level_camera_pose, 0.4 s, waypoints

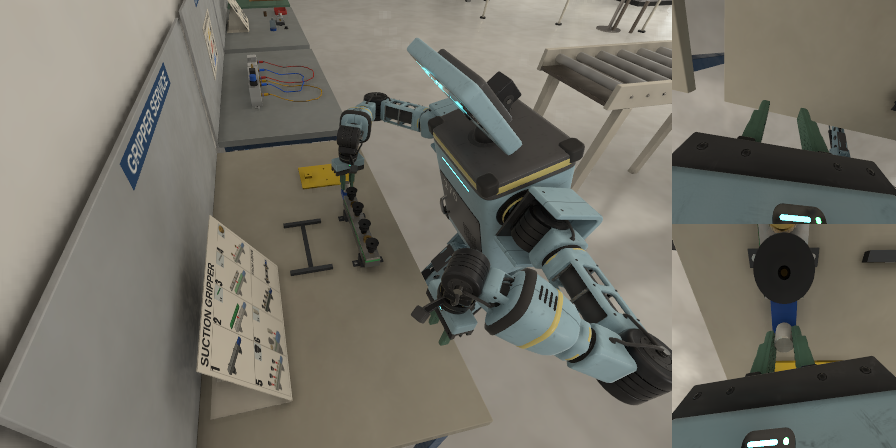R 49 792 1009, 0 100 0, -91 0 -42, 22. L 236 688 360, 0 100 0, -24 0 97, 40. Base. Camera 877, 1 70 71, 100 -1 0
R512698502500600500409500458022 L559672340500600500476500597040 B500500500

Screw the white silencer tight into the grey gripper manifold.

R512698502500600500400500509036
